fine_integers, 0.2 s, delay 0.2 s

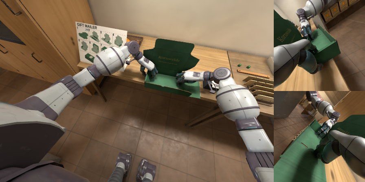R 717 -149 803, 24 37 -90, -6 93 36, 0, tips 18 51 150, 35 66 155, 5 68 155. L 693 99 802, 0 -7 -100, -4 100 -7, 30, tips 22 -43 151, 30 -93 154, 6 -94 154. Base. Head 18 59. Camera 172 21 1437, 49 16 -86, 31 -95 0
71699,-14906,80287,-181,28398,5441,0,1798,5058,15017,3495,6640,15504,545,6781,15454,69343,9924,80249,-662,31361,-1068,3003,2173,-4296,15110,2957,-9279,15396,563,-9399,15409,0,0,0,3127,10369

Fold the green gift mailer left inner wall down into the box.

71629,-14774,78808,-340,28462,5485,43,2381,7080,14270,2915,4710,14676,631,5780,15002,69507,9933,80096,-668,31385,-1054,530,2397,-6444,14353,2962,-7587,15073,563,-8495,15194,4,1,4,3127,10369
